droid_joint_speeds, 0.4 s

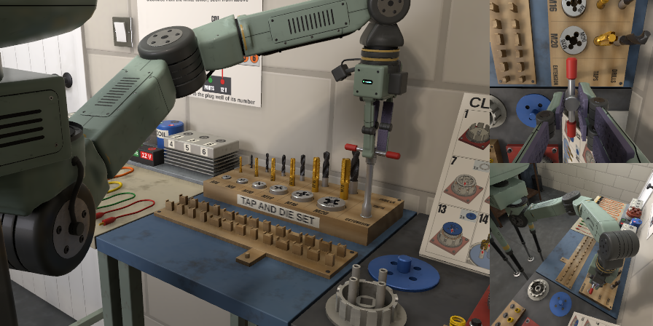R joints -22 114 84 69 69 103 -141, 791 -156 172, 0 0 -100, 100 1 0, 17. Torso joints 618. Base. Camera -40 -521 416, 75 59 -30, 62 -78 1

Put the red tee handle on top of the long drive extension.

[0.01, -0.01, 0.01, 0.00, 0.00, -0.01, 0.00, 1.00, -0.001, 0.000, 0.000, 0.000]
